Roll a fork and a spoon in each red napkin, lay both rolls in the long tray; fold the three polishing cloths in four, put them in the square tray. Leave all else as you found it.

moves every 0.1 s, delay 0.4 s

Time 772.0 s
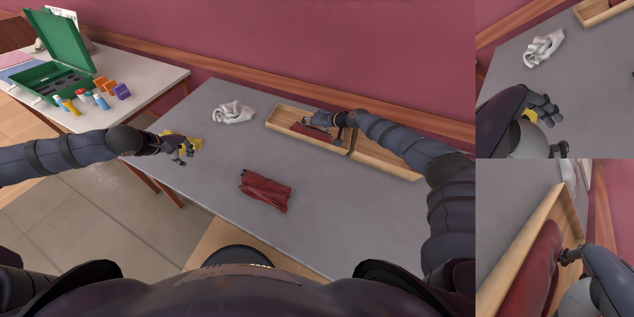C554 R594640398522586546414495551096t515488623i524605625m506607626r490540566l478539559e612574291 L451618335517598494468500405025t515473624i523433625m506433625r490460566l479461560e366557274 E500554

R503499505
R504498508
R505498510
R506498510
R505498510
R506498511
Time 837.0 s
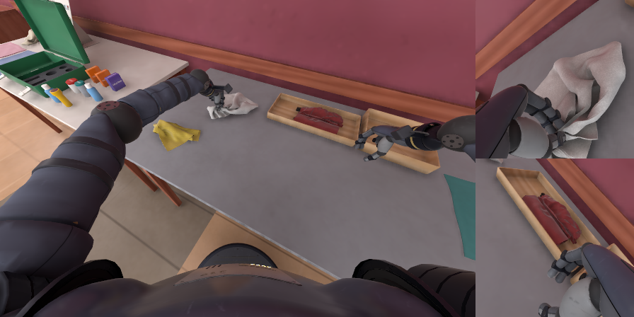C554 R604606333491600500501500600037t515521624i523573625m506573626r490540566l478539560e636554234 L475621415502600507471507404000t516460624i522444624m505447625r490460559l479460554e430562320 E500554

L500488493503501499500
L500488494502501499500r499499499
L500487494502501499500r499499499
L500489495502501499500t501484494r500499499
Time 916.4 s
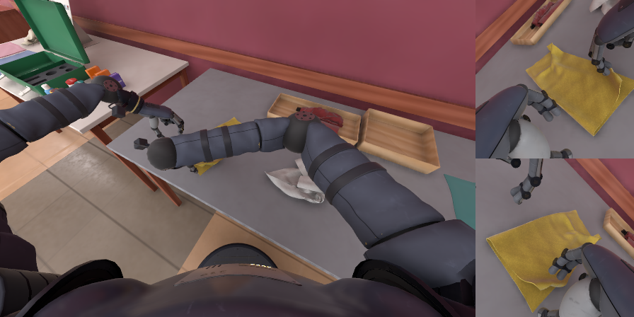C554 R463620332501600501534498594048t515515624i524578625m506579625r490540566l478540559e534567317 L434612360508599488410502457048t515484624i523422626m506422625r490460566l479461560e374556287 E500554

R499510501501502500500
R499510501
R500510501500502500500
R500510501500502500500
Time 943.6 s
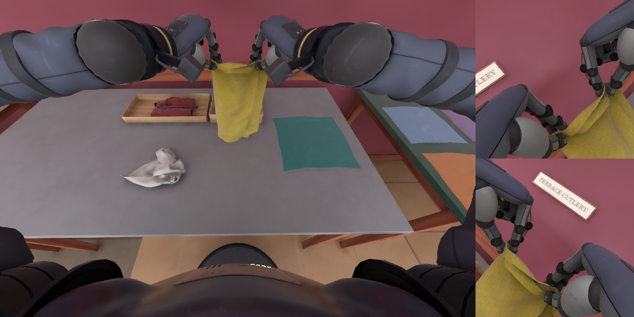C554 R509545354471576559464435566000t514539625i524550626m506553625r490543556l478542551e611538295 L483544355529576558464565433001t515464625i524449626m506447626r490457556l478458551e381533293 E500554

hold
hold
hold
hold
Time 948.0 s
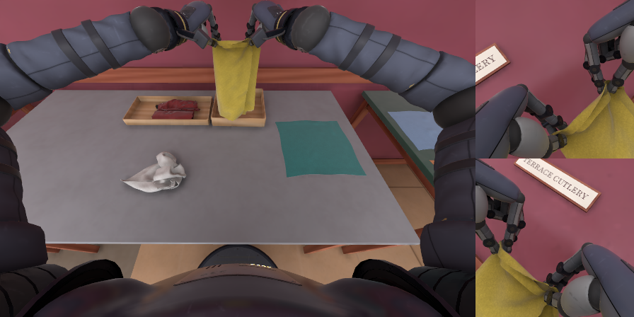C554 R508547397471572563468431565000t514539625i524551626m506553625r490543556l478542551e597542307 L480547397530572562466569436001t516464625i524449626m506447625r490457556l478458551e392537304 E500554

R501499499
hold
hold
hold
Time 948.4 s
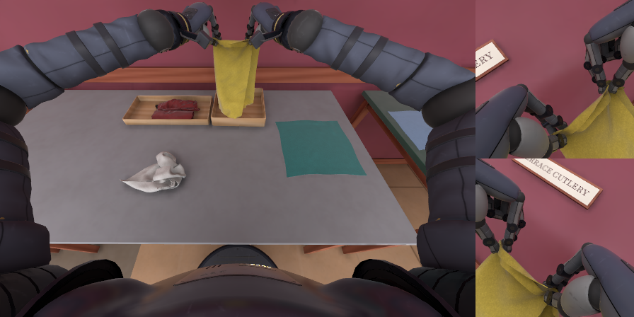C554 R508548402471571564467430564000t514539625i524550626m506553625r490543556l478542551e594543309 L480548403530571563466570437001t516464625i524449626m506447625r490457556l478458551e395538306 E500554

hold
R500503500 L500502499
R500506501 L500506500
R500509501 L499509501
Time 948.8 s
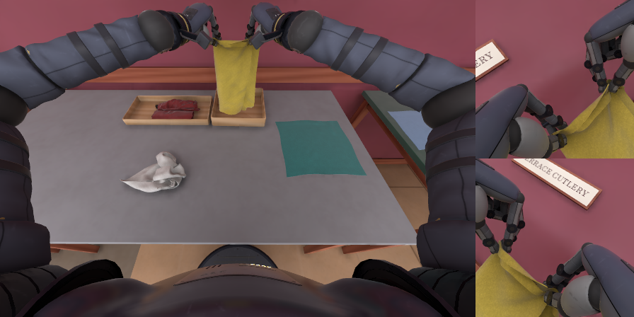C554 R508548402471571564468430563000t514539625i524550626m506552625r490543556l478542551e595543309 L480548403530571563466570437001t516464625i524448626m506447625r490457556l478458551e395539306 E500554

R500511500 L499511501i498508497
R501512500 L500512500
R501512500 L500511500e500506501
R501511501 L500512500e499506500
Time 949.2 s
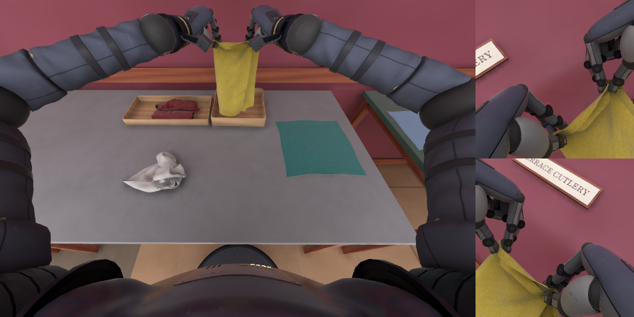C554 R508550403471571564468430563000t514538625i524550626m506552625r490543556l478542551e594544309 L480550403530571563466570437001t516464625i524448626m506447625r490457556l478458551e395540306 E500554

R500511501 L500511500e500508501
R500509500 L500508500e499508500
R500505500 L500506500e500503500
R501503500
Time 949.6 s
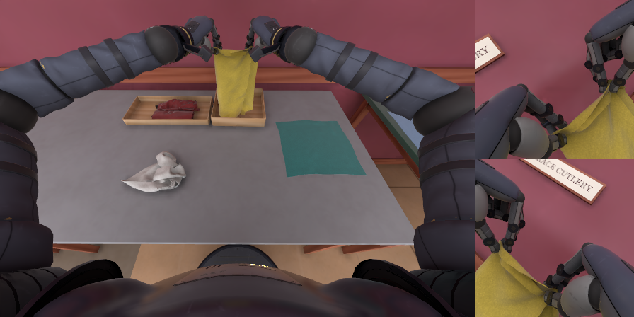C554 R508555403471571564467430563000t514538625i524550626m506552625r490543556l478542551e595548309 L480555403530571563467570437001t516463625i525448626m506447625r490457556l478458551e395543307 E500554

hold
hold
hold
hold
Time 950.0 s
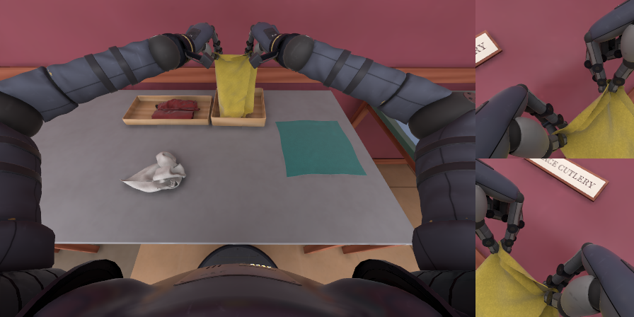C554 R508558403471571564468430563000t514538625i524550626m506552625r490543556l478542551e595551309 L480558403530571563467570437001t516463625i525448626m506447625r490457556l478458551e395545307 E500554

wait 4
R500501498 L500501498
R501502496 L500503496
R501504495 L500504495
R501504494 L500504495
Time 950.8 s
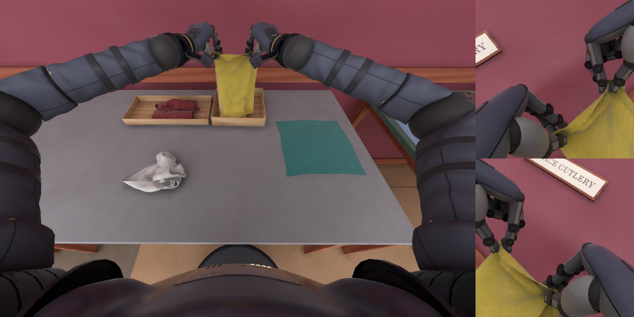C554 R508558403471571564468430563000t514538625i524550626m506552625r490543556l478542551e595551310 L480558403530571563467570437001t516463625i525448626m506447625r490457556l478458551e395545307 E500554

R501505494 L501505494
R501505494 L501505494
R501504495 L500504496
R501502497 L500502497
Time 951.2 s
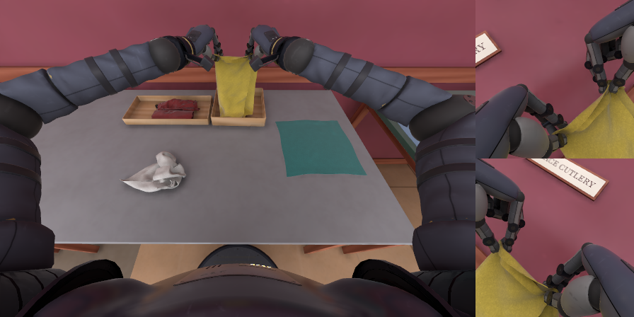C554 R508560401471571564468430563000t514538625i524550626m506552625r490543556l478542551e596552309 L480559402530571564466570437001t516463625i525448626m506447625r490457556l478458551e394546307 E500554

L500501498
hold
hold
R500500501 L500501501
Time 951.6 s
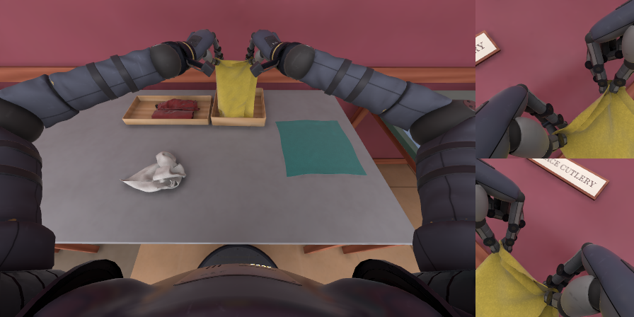C554 R509562399471571564468430563000t514538625i524550626m506552625r490543556l478542551e597554308 L480561400530571563467570437001t516463625i525448626m506447625r490457556l478458551e393548306 E500554

R500502505 L500502505
R500505510 L500505510501500500500
R501508515501500500500 L500508515
R500509519e491502505 L500509519501500500500
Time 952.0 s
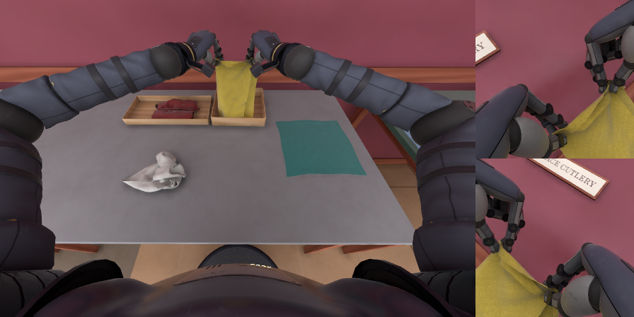C554 R509562399471571564468430563000t514538625i524550626m506552625r490543556l478542551e597554308 L481562399530571563467570437001t516463625i525448626m506447625r490457556l478458551e393549306 E500554

R500510520 L500510520
R501510519501500500500 L499511519501500500500
R500513518502500500500 L499511518502499499500
R500512518 L500512517
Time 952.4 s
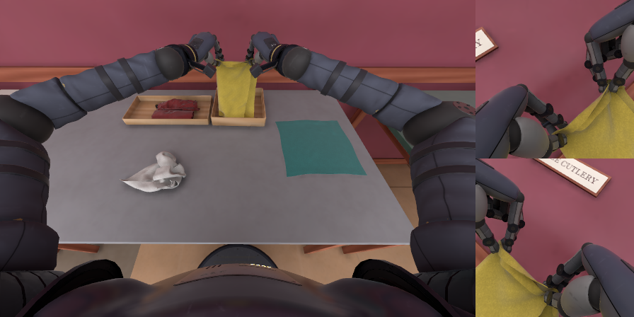C554 R509564404471571565467429563000t514538625i524550626m506552625r490543556l478542551e595555309 L481564405530571564467571438001t516463625i525448626m506447625r490457556l478458551e395551307 E500554

R500514517501501501500 L500513517
R501513517 L500514517501500500500
R501514516 L500514517
R500513516501500500500 L500514516501499500500
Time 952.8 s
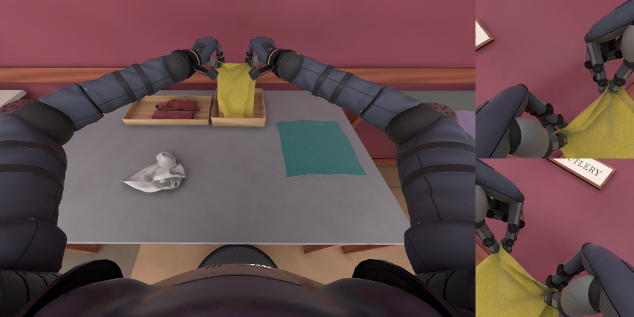C554 R509570413471570566467428562000t514538625i524550626m506552625r490543556l478542551e590558312 L481570413530570565467572438001t516463625i525448626m506447625r490457556l478458551e400555310 E500554

R500515516502501500500 L500513516502499499500
R500515516 L499515516
R500515516501501501500 L499516515
R500516515 L500516514
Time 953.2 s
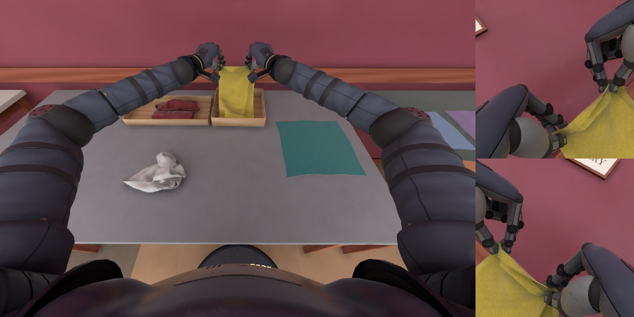C554 R509576421471569566468428561000t514538625i524550626m506552625r490543556l478542551e585562314 L481576421530569566468572439001t516463625i525448626m506447625r490457556l478458551e406559313 E500554

R501517513 L500517513501499500500
R501517512 L500517513
R500517513501501501500 L500518513501499499500
R500517512 L500516512
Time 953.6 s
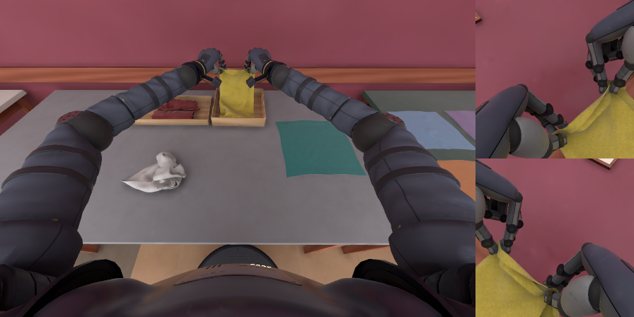C554 R509583428471567568470426560000t514538625i524550626m506552625r490543556l478542551e577567315 L481583428530568567469573440001t516463625i525448626m506447625r490457556l478458551e413565315 E500554

R500514509 L499514509
R500508506 L500508506
R501503502 L500504502
R500500500
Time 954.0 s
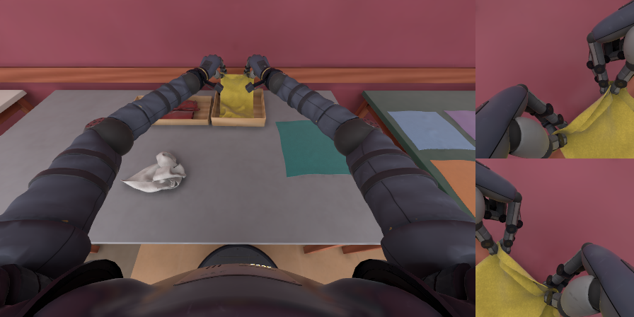C554 R509591434471567568471426560000t514538625i524550626m506552625r490543556l478542551e569572317 L481591434530567568470574440001t516463625i525448626m506447625r490457556l478458551e421571317 E500554

hold
hold
hold
hold
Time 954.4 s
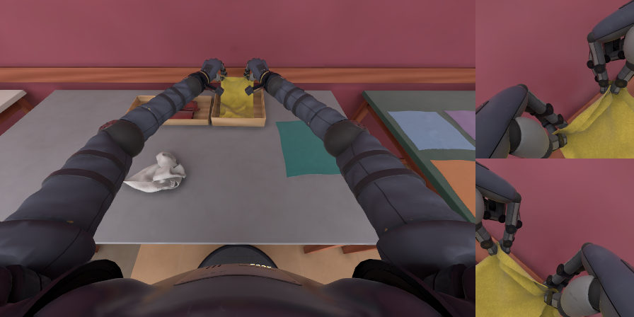C554 R509594436471567569471425560000t514538625i524550626m506552625r490543556l478542551e563574317 L481594436530567568470574440001t516463625i525448626m506447625r490457556l478458551e427573317 E500554

R501499500
hold
R501499499
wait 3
R500500503 L500500502
R500501505500501501500 L500501505500499499500
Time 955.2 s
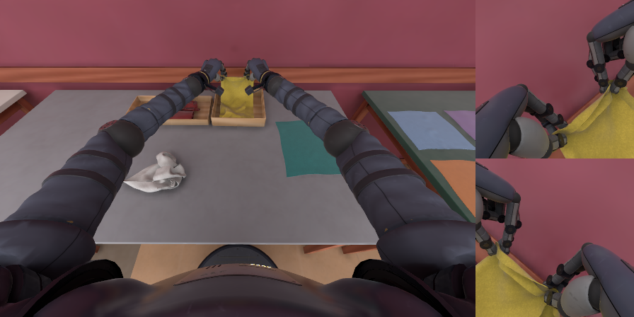C554 R509594436471567569471425560000t514538625i524550626m506552625r490543556l478542551e564574317 L481594436529567568470574440001t516463625i525448626m506447625r490457556l478458551e427573317 E500554

R501502507 L500502508
R500503508500501501500 L499503508499499499500
R500501507500501501500 L500501506499499498500
R500502504499501501500 L500501504500499499500
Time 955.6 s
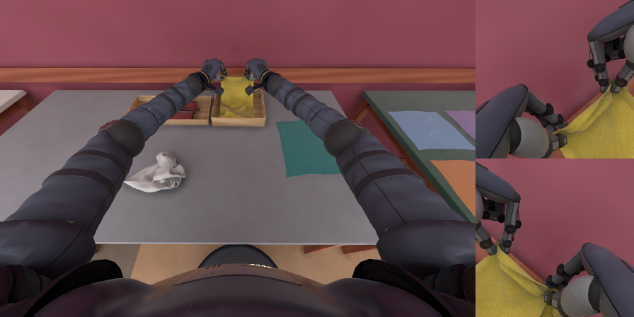C554 R509594437471567569471425560000t514538625i524550626m506552625r490543556l478542551e563573317 L481594437529567568470574440001t516463625i525448626m506447625r490457556l478458551e428573317 E500554

hold
hold
hold
hold
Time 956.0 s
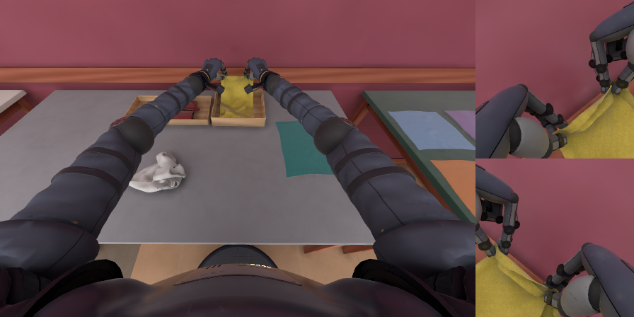C554 R509595440471566569473425561000t514538625i524550626m506552625r490543556l478542551e556572318 L481595440530567568473575439001t516463625i525448626m506447625r490457556l478458551e434572318 E500554

L499500500
R500501499 L499501498499500500500
R500504495499500499500 L500504495
R501507491497499499500 L500507492497501501500
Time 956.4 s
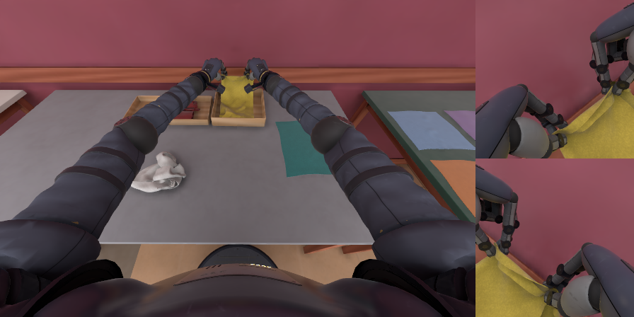C554 R509595440471566569474425561000t514538625i524550626m506552625r490543556l478542551e555571318 L481595441530566569473575439001t516463625i525448626m506447625r490457556l478458551e436572319 E500554

R501509488496498499500 L500510488496502502500
R500509486495498498500 L500509486495502501500
R500509485493498499500 L499509485493502501500
R500507484491498499500 L500507484492502501500
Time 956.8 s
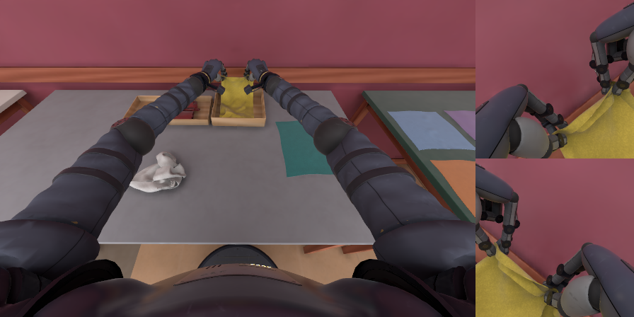C554 R509596439471568568473426562000t514538625i524550626m506552625r490543556l478542551e557572318 L481597439530568568473574438001t516463625i525448626m506447625r490457556l478458551e434572318 E500554

R500507483491499499500 L500507483491501501500
R500507483491499499500 L500506483490501501500
R500507484490498499500 L499506484490501501500
R500506484489499499500 L500507484490501501500
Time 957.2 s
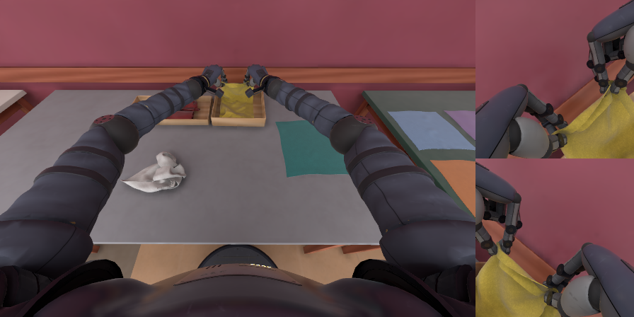C554 R509601432471574561470433568000t514538625i524550626m506552625r490543556l478542551e566571317 L481601433530574560469567433001t516463625i525448626m506447625r490457556l478458551e425570318 E500554

R500507484489499499500 L500508484489502501500
R500508485489498499500 L500508485488502501500
R500510486488498499500 L500509486488501502500
R500509487489499498500 L500509487489501502500
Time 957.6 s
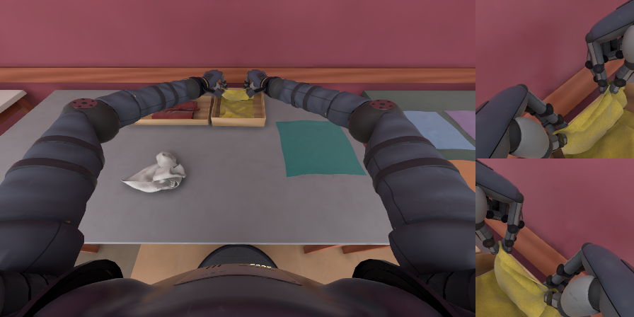C554 R509604425471582549468443576000t514538625i524550626m506552625r490543556l478542551e572561318 L481605425530582549468557424001t516463625i525448626m506447625r490457556l478458551e419559318 E500554

R501507489491500498500 L499508489491501501500
R500506491492499499500e483481500 L499507491492501501500e515485500
R500506492493499499500e490491500 L500506492493501501500e511490500
R501507492493499499500e495495500 L500505493494501501500e506494499
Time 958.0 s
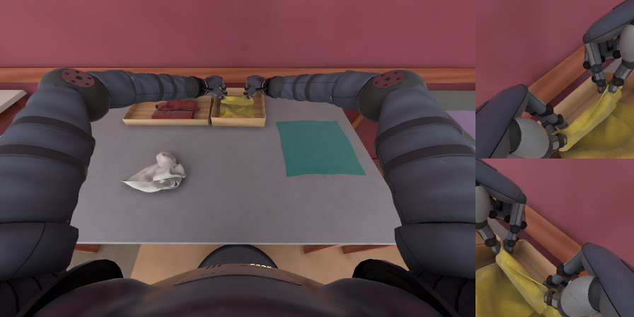C554 R509609418471590533466458584000t514538625i524550625m506552625r490543556l478542551e569546319 L481609418529590533465542416001t516463625i525448626m506447625r490457556l478458551e422545319 E500554

R501504495495500499500e498498500 L500504495496500501500e502497499
Re499499500 L499501498498500501500e501499500
L500500499
hold
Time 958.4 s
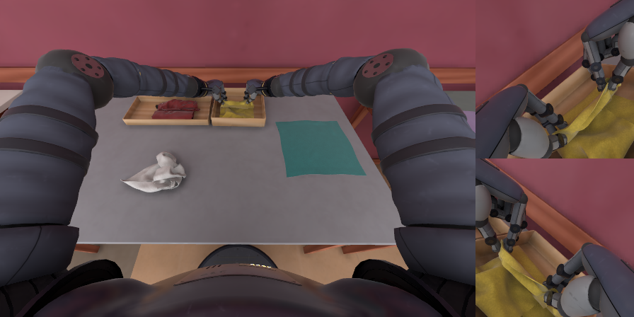C554 R509612414472593523464468588000t514538625i524550626m506552625r490543556l478542551e562538319 L481612414529593522464532413001t516463625i525448626m506447625r490457556l478458551e428538319 E500554

R501500500
hold
hold
hold
